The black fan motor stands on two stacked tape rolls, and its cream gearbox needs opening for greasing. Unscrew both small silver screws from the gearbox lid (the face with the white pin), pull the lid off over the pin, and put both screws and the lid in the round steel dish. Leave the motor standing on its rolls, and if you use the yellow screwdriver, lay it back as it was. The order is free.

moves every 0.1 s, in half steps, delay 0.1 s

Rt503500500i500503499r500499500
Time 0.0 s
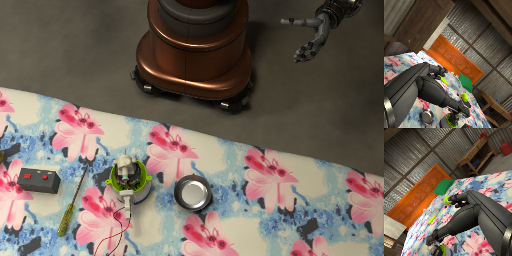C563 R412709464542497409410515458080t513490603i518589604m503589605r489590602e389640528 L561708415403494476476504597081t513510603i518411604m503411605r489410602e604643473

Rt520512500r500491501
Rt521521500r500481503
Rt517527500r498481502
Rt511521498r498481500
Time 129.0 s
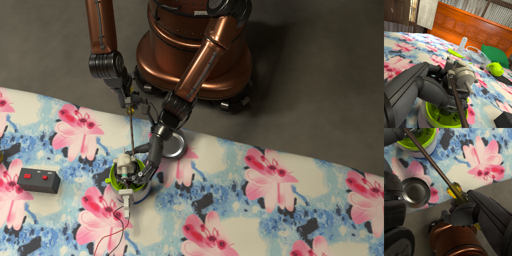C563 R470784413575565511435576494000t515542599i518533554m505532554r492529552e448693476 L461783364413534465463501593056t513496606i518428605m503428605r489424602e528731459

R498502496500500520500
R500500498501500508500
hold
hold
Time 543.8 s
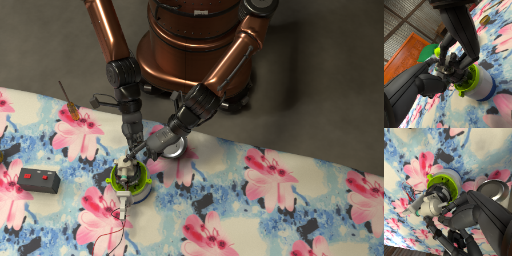C563 R465774370517517403500598517000t513530604i513548605m506537562r492534555e441708477 L477777371480596483580526554005t519440589i522380581m504466554r492468549e546726454

R502504504502502500500 L504498500i501505506
R504504502502504498500t500499500i500502500 L504500496i501505506
R504502500500506498500 L506502495i501504504
R504502498500508498500 L506504495i499502502
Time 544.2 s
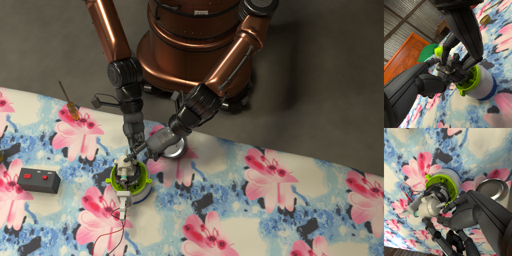C563 R465775370515518403502598518003t513527605i513551605m506537562r492534555e441708477 L477777370480597483580526554004t519440589i524381583m504466554r492468549e546725454

R506502497500506498500 L505504493i497501501
R506504499500506498500 L502506498i495500499
R504502500500506500500 L502508500i493499499
L500510500i494500499
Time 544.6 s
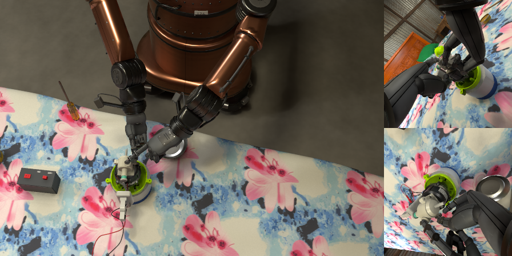C563 R466775370510517402504598518004t513527605i513551605m506537562r492534555e444708476 L478777370480597483581526554005t519440589i522379581m504466554r492468549e545725454

Li496501501
Li500504504
Li504506507
Li507509510
Li509510510
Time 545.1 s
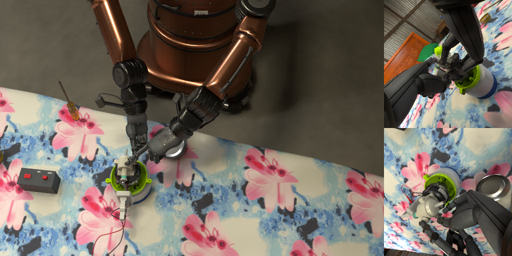C563 R466775370509517402504598518004t513527605i513551605m506537562r492534555e445707476 L478778369480597483580526554006t519440589i520378579m504466554r492468549e544726455

Li509510510
Li508510510
R500502500 Li505509509
R498502500 L499508506i501509509
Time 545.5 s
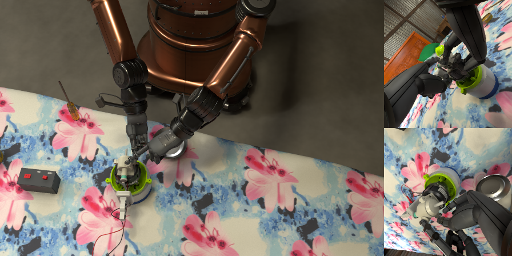C563 R466775370509517402504598518004t513527605i513551605m506537562r492534555e445707476 L478778369480596483580527554005t519440589i526380582m504466554r492468549e544726454

Li497507507
Li495505504
Li493503502
Li494503502
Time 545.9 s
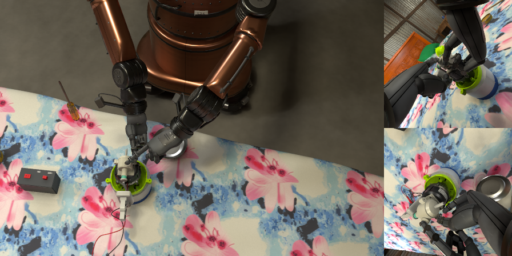C563 R466775370509517402504598518004t513527605i513551605m506537562r492534555e445708476 L478778369480596483580527554005t519440589i522379581m504466554r492468549e545726454

R500500498 L500506502i495504504
R499500494 Li498505506
R499500494 Li501506507
R499500494 Li504505507
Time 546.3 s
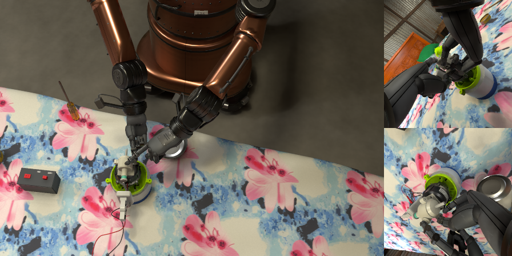C563 R466775369509517402504598518004t513527605i513551605m506537562r492534555e445708476 L478778369480596483580526553006t519440589i520378579m504466554r492468549e544726455

Li506506507
Li507507507
Li506509509
Li504509509
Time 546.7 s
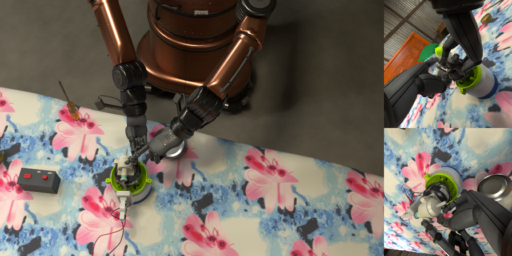C563 R466776369510517402504598518004t513527605i513551605m506537562r492534555e445709476 L478778369480596483580526554005t519440589i524379580m504466554r492468549e544726454

L498506504i501510509
Li498509508
R500500498t500503500i500499500 Li496508507
Rt500506500i500497501 Li495508507
Li495507507
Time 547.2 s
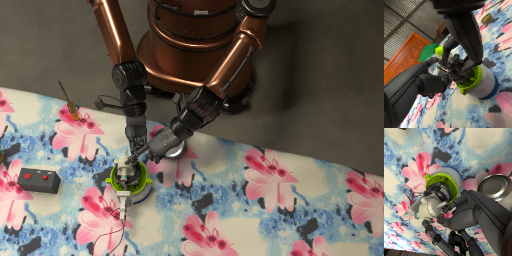C563 R466775369509517402504598518003t513528605i513551605m506537562r492534555e445710476 L478778369480596483580527554005t519440589i523380581m504466554r492468549e544726454

Rt500501500i501495500 Li497506507
R500502500i501493499 Li499505506
Rt500504499i500495499 Li501505506
R500500500t501510497i501494498m500500499r500500499 Li503506507
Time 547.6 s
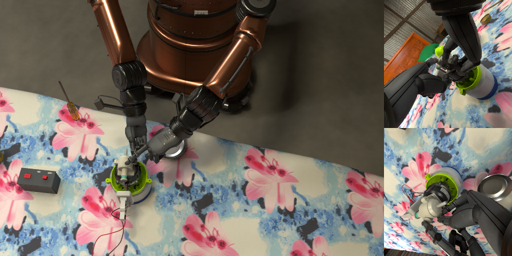C563 R466775369510517402504598518000t513529605i514547606m506537562r492534555e446710476 L478778369480596483580526554005t519440589i520379581m504466554r492468549e544726454

Rt501514496i501492497m500500497r500500497 Li504507507
Ri502490496 Li504508508
Rt501512496i502489496m500500497 Li503508508
Ri502488495m500500497r500500498 Li502509508
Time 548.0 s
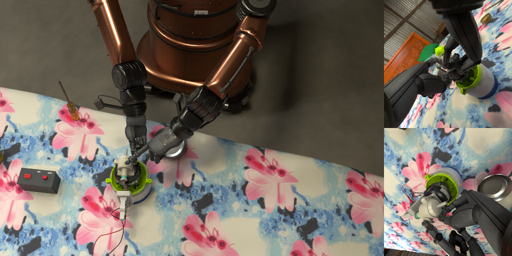C563 R466775369509517402504598517000t513533604i514546606m506537560r492534553e445709476 L478778369480596483580526554005t519440589i523379581m504466554r492468549e544726454

Rr500500498 Li501509508
Rt502512496m500500497r500500498 Li500509508
Li499508508
Ri502490496m500500497r500500498 Li498508508
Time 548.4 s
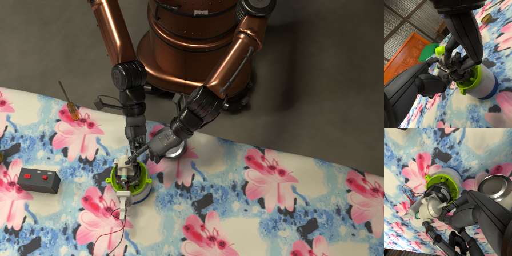C563 R466775369509517402504598518000t512533604i514545605m506537556r492534551e445709476 L478778369480596483580527554005t519440589i523380582m504466554r492468549e544726454

Li498507508
Li498506507
R502500500m500501498r500501498 Li499506507
R502500502 Li500506506
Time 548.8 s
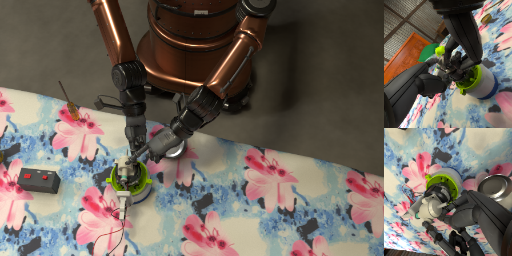C563 R466775369509517402504598517000t513533604i514545605m506537554r492534549e445709476 L478778369480596483580527554005t519440589i521379582m504466554r492468549e545726454

Li501506506
Li503505505
R502502500t500505498i500496499m500500501r499501500 Li504505504
Rm500500502r499501501 Li505505504
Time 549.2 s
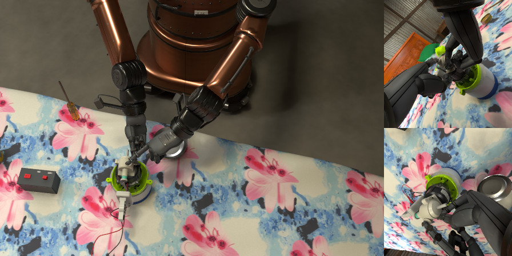C563 R466775369509517402504598518000t514535604i515543604m506538552r492535547e445709476 L478778369480596483580527554005t519440589i522379581m504466554r492468549e545726454

Rm500499503
Rr500500502 Li504505505
Li503506507
Rm500500501 Li502505507
R504500500t500505498i501497498m500500502r500499501
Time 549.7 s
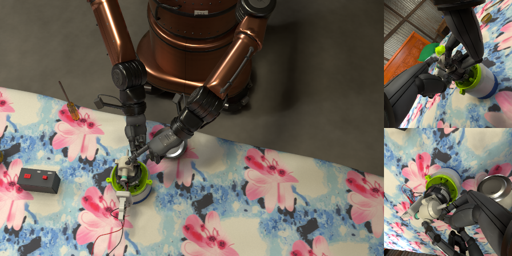C563 R466775369509517402504598518000t513534604i514543605m506537555r491535549e445709476 L478778369480596483580526554005t519440589i524379580m504466554r492468549e544726454

R504502504t500500499i500501500m500500504r500499503 Li501506507
R506502503500502500500t499496500i499505500m500500505r500499505 L496504504i500507508
R506500501500504500500t500496501i499506501m500500505 L496500504i500503503
R506498499500506502500t499496501r500500503 Li500500499
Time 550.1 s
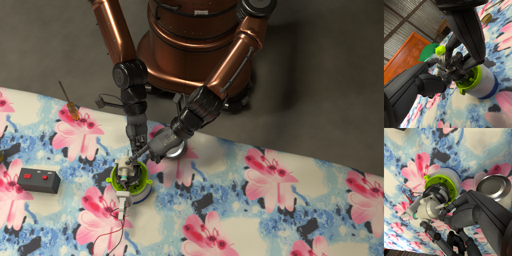C563 R466776370509517402504598518000t513533604i514545605m506537559r491534552e445708476 L478778369480596483580527554005t519440589i523379581m504466554r492468549e545726454

R504500500500506504500 L496502504i501495493
R504500500500504502500t500499500 L496506504
L496508502i502495493
L498506500i502496493
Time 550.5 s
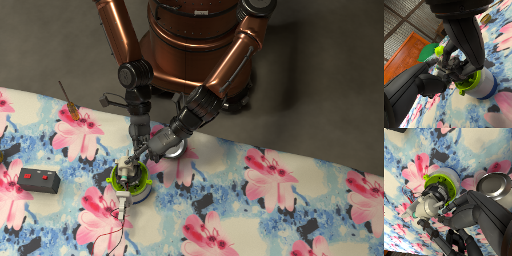C563 R467776370505517402503598517001t512529605i513549605m506537562r491534555e448707475 L478778370480597483580526554006t519440589i523377579m504466554r492468549e545726454

R500498500 L498506502i502496493
L500506502i501498495
Li500498497
L500502500i498500500
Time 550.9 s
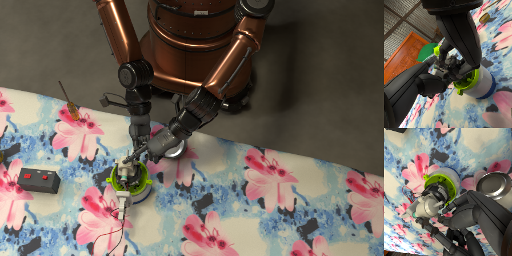C563 R467775370505517402503598517001t513529605i513549605m506537562r491534555e448707475 L478779370481597484580525554008t519440589i524373573m504466554r492468549e543726455

Li497502503
Li497506509
Li497512515
hold
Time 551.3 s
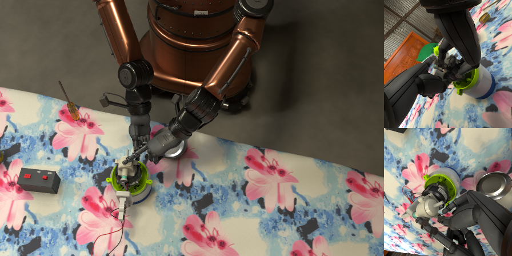C563 R467775370505517402503598517001t513529605i513549605m506537562r491534555e448707475 L477780370481597484581525554008t519440589i522373573m504466554r492468549e543726455

Li499512514
Li500513514
L504502500
R498502498 L504498502i501513513
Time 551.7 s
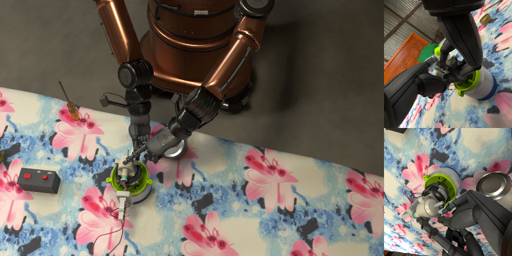C563 R467775370505517402503598517001t513529605i513549605m506537562r491534555e448707475 L477779370480596483580526553006t519440589i522377578m504466554r492468549e543726455

R498502496 L506498501i501514513
R498500496 L506500499
R500500498 L506502499i500511510
L506504499i498509508
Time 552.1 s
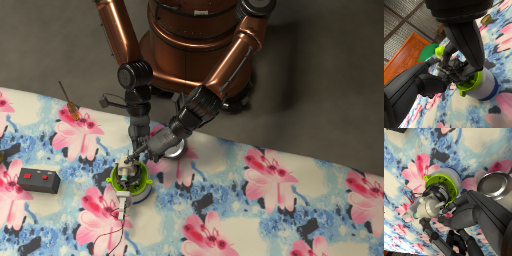C563 R467776369505517402503598517001t513529605i513549605m506537562r491534555e448708475 L478777369480596483580526554004t519440589i524381583m504466554r492468549e544725454

L506508499i496506505
Li495503503
L504510502i494501501
L504510500i494500500
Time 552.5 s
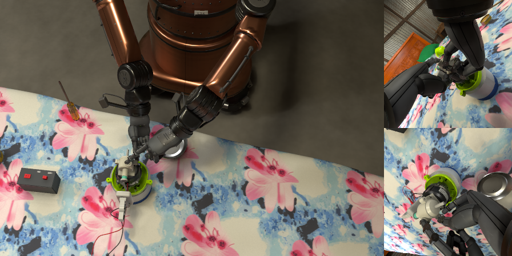C563 R467776369505517402503598517001t513529605i513549605m506537562r491534555e448708475 L478777369480596483580526553004t519440589i523381583m504466554r492468549e544725454

hold
L502506500
Li500503504
Li503505506
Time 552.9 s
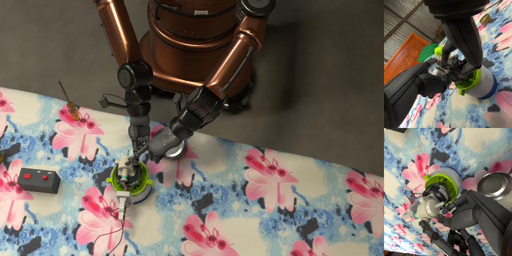C563 R467776369505517402503598517001t513529605i513549605m506537562r491534555e448708475 L478778369480597483581526553006t519440589i520378579m504466554r492468549e544726454

Li506507508
Li507509509
Li507510510
R498500498 Li506511510
R496500496 Li503511510
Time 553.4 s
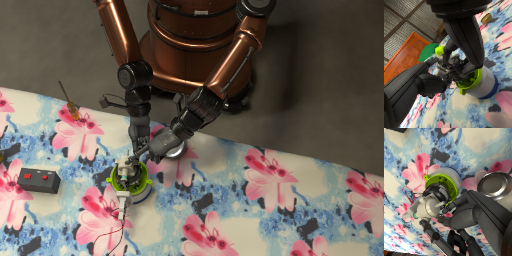C563 R467776369505517402503598517001t513529605i513549605m506537562r491534555e448708475 L478778369480596483580526554005t519440589i525379581m504466554r492468549e544726454

R494500497 Li501509508
R498502496 L500508504i498509508
R500504498 Li496507507
R502504500 Li495506506
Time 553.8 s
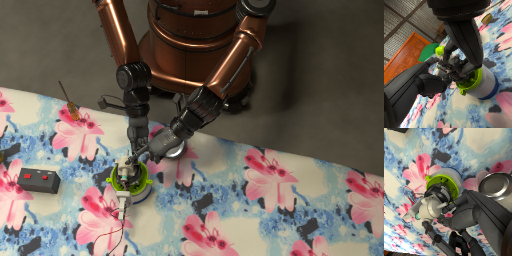C563 R466776368505517402503598517002t512528605i513549605m506537562r491534555e448709475 L478777369479596483580527554004t519440589i523380582m504466554r492468549e544726454

Rt501502500
R500502500 Li497505506
Rt501503499 Li500505506
Li502505506
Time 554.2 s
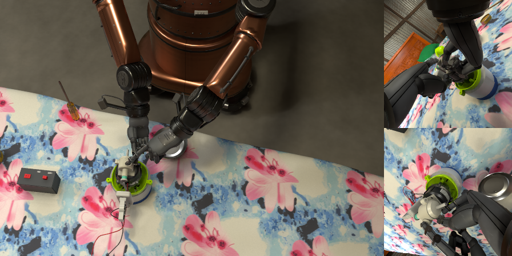C563 R466776368505517402503598517003t512527605i513549605m506537562r491534555e448710475 L478778369480596483580526554005t519440589i520379581m504466554r492468549e544726454

Rt501504499 Li504506506
R500502500 Li505503503
R502502502 Li505501500
Rt501504499
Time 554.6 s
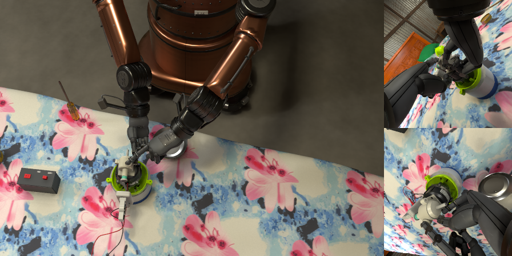C563 R466776368505517402503598517002t512528605i513549605m506537562r491534555e448709475 L479778369480596483580526554005t519440589i524378580m504466554r492468549e544726454

R504502500 Li502502501
Li499505504
Rt500505499 Li497507507
Li496507509
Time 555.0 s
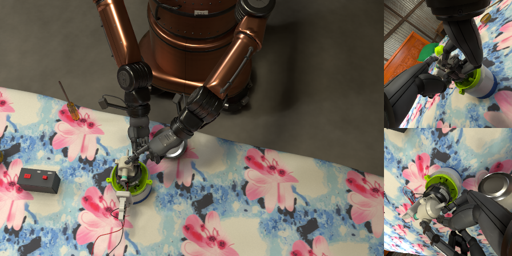C563 R467776368505517402503598517002t513528605i513549605m506537562r491534555e449709475 L478778369480597483580526554006t519440589i524378578m504466554r492468549e544726454

Li496504506
Li496505506
R504504502t500505498 Li498505506
Li499506507
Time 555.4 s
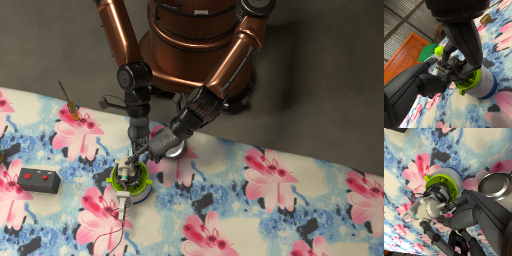C563 R467776369505517402503598517002t513528605i513549605m506537562r491534555e449709475 L478778369480597483580526553005t519440589i521379580m504466554r492468549e544726454

R506504501 Li501506507
R506504503 Li502507508
Rt500506499 Li502508508
Li502509509
